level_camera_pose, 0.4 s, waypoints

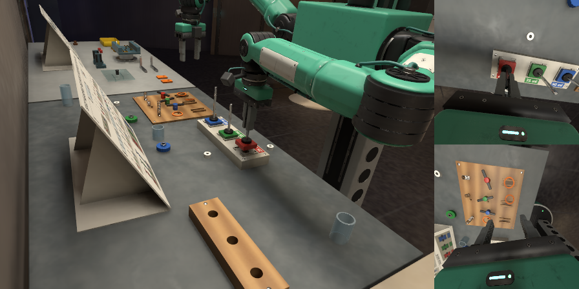R -85 268 1180, 0 100 0, 71 0 70, 60. L 111 346 764, 0 100 2, -47 -2 88, 7. Base. Camera 453, 3 48 88, 100 -7 0
R479567545500600500571500570060 L528587441500600502453498588007 B500500500

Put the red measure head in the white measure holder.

L527589440503600508453495588000
